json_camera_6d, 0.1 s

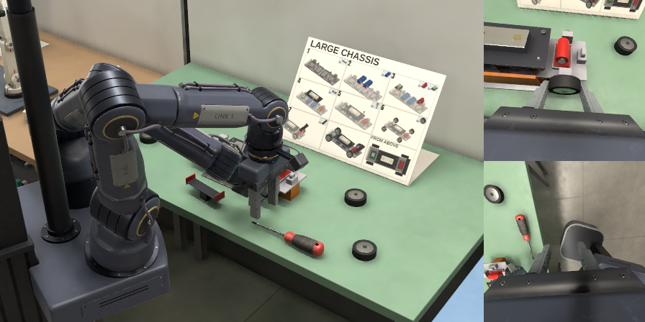R 45 91 1488, 1 84 54, -62 43 -65, 48. L 55 66 1820, 45 29 85, 78 33 -53, 55. Base. Camera 1101, -1 -84 -54
{"right": {"position": [0.045, 0.091, 1.488], "rotation": [0.782, 0.333, -0.527, -0.624, 0.429, -0.654], "gripper": 0.048}, "left": {"position": [0.055, 0.066, 1.820], "rotation": [0.432, -0.899, 0.076, 0.784, 0.332, -0.525], "gripper": 0.055}, "base": [0.000, 0.000, 0.000]}

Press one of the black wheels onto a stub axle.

{"right": {"position": [0.046, 0.090, 1.488], "rotation": [0.782, 0.333, -0.527, -0.623, 0.428, -0.654], "gripper": 0.048}, "left": {"position": [0.062, 0.061, 1.827], "rotation": [0.432, -0.899, 0.076, 0.784, 0.332, -0.525], "gripper": 0.046}, "base": [0.000, 0.000, 0.000]}
